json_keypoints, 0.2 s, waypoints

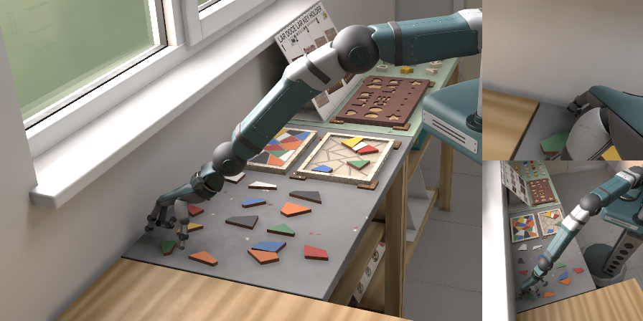R 305 739 30, -30 42 -86, 83 56 -1, 56, tips 15 -1 124, 15 96 125, 7 43 74. Base. Camera -1030 974 866, 85 -28 -44, -34 -94 -8
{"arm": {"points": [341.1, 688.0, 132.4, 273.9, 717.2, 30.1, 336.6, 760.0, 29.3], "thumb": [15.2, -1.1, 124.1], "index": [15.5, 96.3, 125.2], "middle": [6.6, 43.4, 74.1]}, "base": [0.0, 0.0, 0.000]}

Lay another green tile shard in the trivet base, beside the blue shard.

{"arm": {"points": [338.4, 698.6, 136.9, 281.4, 718.8, 28.9, 328.8, 757.6, 28.5], "thumb": [15.2, 9.9, 115.1], "index": [15.5, 83.3, 115.2], "middle": [6.6, 43.4, 74.2]}, "base": [0.1, 0.0, 0.000]}
